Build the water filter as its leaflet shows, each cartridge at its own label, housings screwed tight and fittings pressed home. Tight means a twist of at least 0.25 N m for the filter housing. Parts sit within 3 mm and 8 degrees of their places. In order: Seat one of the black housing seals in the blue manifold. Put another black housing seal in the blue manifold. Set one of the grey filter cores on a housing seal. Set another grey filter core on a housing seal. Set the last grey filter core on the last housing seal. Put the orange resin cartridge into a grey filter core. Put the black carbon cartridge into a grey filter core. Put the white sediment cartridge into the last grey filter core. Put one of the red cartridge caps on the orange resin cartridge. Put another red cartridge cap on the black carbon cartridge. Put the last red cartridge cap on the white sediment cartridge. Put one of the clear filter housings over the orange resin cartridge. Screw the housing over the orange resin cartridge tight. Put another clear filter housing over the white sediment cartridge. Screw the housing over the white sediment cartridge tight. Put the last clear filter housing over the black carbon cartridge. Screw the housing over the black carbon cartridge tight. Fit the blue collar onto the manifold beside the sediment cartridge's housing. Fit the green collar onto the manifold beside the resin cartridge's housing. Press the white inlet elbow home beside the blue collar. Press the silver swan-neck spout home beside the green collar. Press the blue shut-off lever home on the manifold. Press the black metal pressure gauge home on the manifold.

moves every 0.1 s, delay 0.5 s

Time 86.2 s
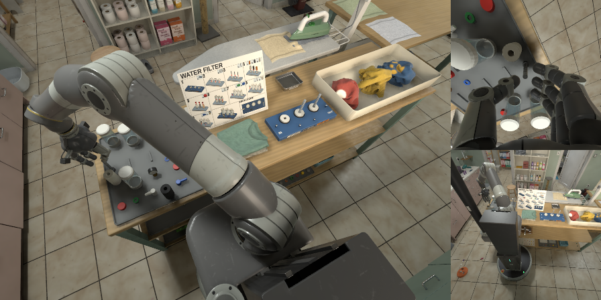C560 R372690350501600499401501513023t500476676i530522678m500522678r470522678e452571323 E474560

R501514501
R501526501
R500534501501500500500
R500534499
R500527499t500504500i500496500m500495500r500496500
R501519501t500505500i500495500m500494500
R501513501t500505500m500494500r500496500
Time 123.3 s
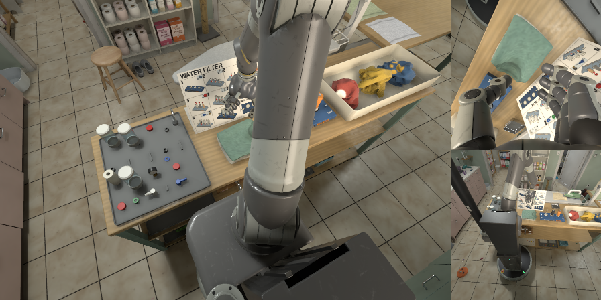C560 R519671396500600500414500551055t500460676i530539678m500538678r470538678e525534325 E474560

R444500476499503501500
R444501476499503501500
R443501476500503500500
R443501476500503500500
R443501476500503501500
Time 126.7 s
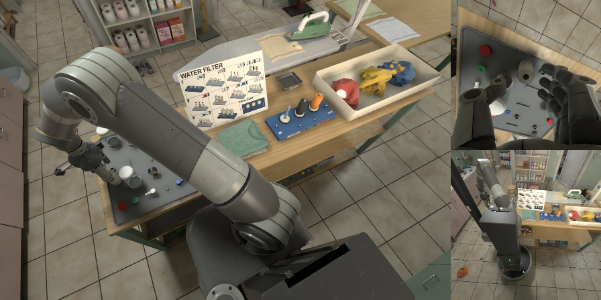C560 R380696337500600500429500571056t500460676i530539678m500538678r470538678e452563314 E474560

R500506500t500506500i500494500m500495500r500495500
Rt500502500i500499500m500499500r500501500
Rt500505499i500498500m500497500r500499500
Ri500497500m500497500
R501498500t500504499i500497499m500498499
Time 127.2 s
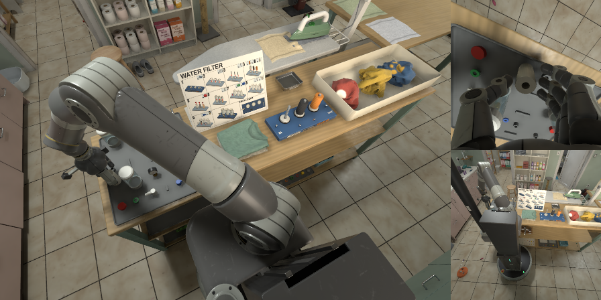C560 R380705337501600499429501571049t500462676i530535679m500535678r470535678e449569315 E474560

R501491500t500507498i500496499m500496499r500497499
R501482500t500509497i500496498m500495498r500496499
R503465501t500508498i500497499r500497499
R507451503i500498500m500493499r500498500
R514443506t500505499
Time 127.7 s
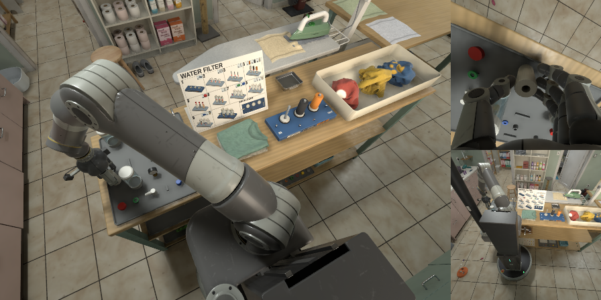C560 R380707337500600499429501571039t500468676i530530678m500531678r470529678e448570316 E474560

R523443510t500504499m500491498
R532447514t500503500m500493499
R539453517t500502500
R546460519t500501500i500501500m500494499r500501500
R551467521m500495499
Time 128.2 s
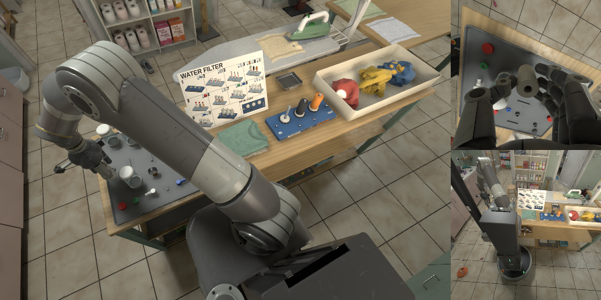C560 R382690338500600499429500571037t500472675i530525677m500532678r470526677e454561314 E474560

R554474523t500501500r500502501
R556479524t500501500i500501501m500496499
R558485524
R559489524t500501500i500501500
R560493525
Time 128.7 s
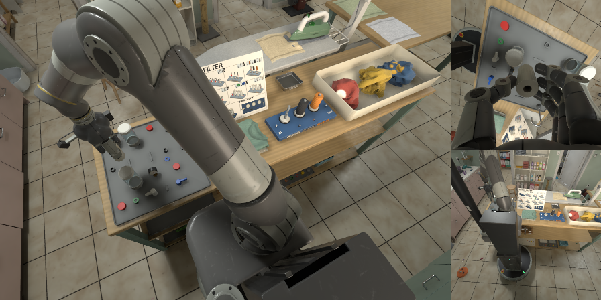C560 R402664346499600500429500571038t500470676i530525677m500532679r470525677e474541311 E474560

R560496526i500501500m500497499r500501500
R560498525t500501500
R559500525
R559502525
R559504525
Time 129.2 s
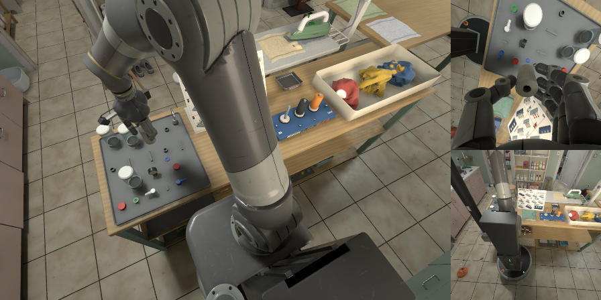C560 R434654359499600500429500571039t500469676i530527678m500531679r470527678e495530307 E474560

R559505525
R559506525
R558508524
R558509524
R559509524
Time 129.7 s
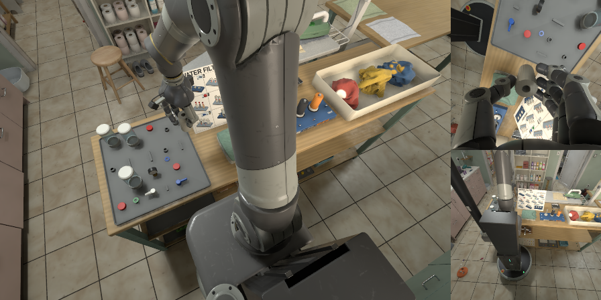C560 R463654372499600499429500571039t500469676i530527678m500531678r470528678e507526306 E474560

R559509524
R558509524
R558510524
R558510524
R558509524
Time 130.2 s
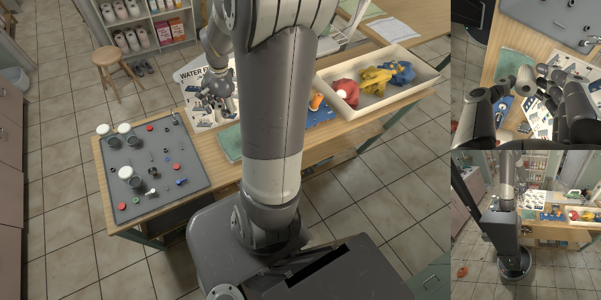C560 R499659387500600499429501570039t500469676i530527678m500531678r470528678e514527311 E474560

R558509524
R558509524
R558510524
R558510524
R555509523
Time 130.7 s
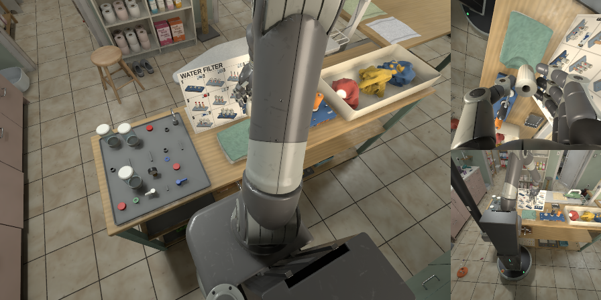C560 R531664400500600499429501571039t500469676i530527678m500531678r470528678e523532323 E474560

R549508520
R534507513
R519506507500500499500
R507503504
R502501502
